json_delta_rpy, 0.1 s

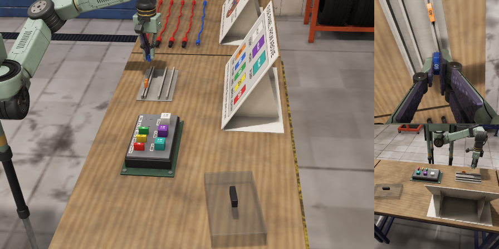R 640 309 989, 0 1 -100, -94 33 0, 8. Base. Camera 771 -1219 1757, 0 82 -58, 100 -1 -2

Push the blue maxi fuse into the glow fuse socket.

{"arm": {"position": {"x": -0.2, "y": -14.3, "z": -0.1}, "rotation": {"roll": 0.2, "pitch": -0.1, "yaw": -3.8}, "grip": 0.00}}
